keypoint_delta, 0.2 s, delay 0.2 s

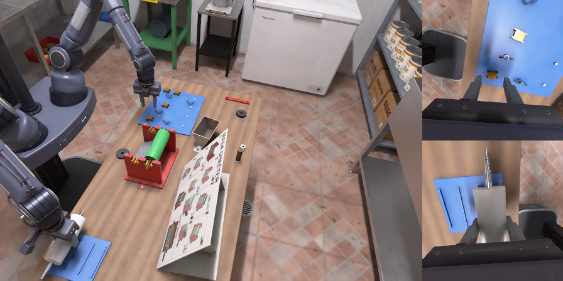R -385 887 355, 0 100 0, -97 0 23, 51. L -218 850 987, 0 100 0, 100 0 -8, 44. Base. Camera 933, 6 73 68, 100 -8 0

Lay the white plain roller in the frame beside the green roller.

R494496501502497499522503494 L500500500500500500500500500
